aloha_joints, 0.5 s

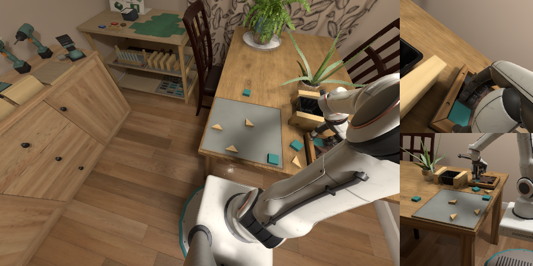R joints 25 10 119 -64 51 86, 493 -324 61, 2 0 -100, 2 -100 0, 52, tips 22 29 176, 34 103 178, 9 103 178, -14 61 79, -31 59 72. Torso joints 377. Base. Camera 7 174 669, 50 14 -85, 27 -96 0
[0.442, 0.178, 2.071, -1.111, 0.890, 1.500, 0.38, 0.022, 0.029, 0.176, 0.034, 0.103, 0.178, 0.009, 0.103, 0.178, -0.014, 0.061, 0.079, -0.031, 0.059, 0.072, 0.377, 0.000, 0.000, 0.000]

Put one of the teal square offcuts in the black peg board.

[0.407, 0.094, 2.105, -1.081, 0.911, 1.420, 0.38, 0.021, 0.029, 0.176, 0.034, 0.103, 0.178, 0.009, 0.104, 0.178, -0.014, 0.059, 0.085, -0.031, 0.057, 0.077, 0.377, 0.000, 0.000, 0.000]
